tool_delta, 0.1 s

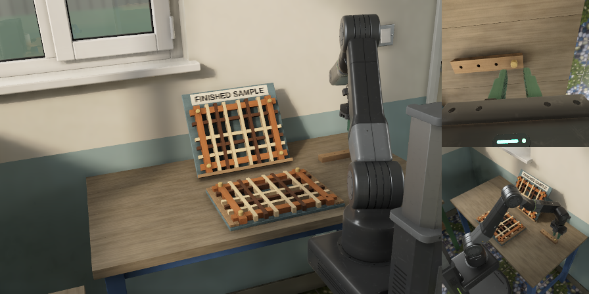R 466 597 1578, 0 100 0, 96 0 29, 27. Base. Camera 1481, -2 36 93, 100 6 0

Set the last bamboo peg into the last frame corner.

R500498500 B500500500
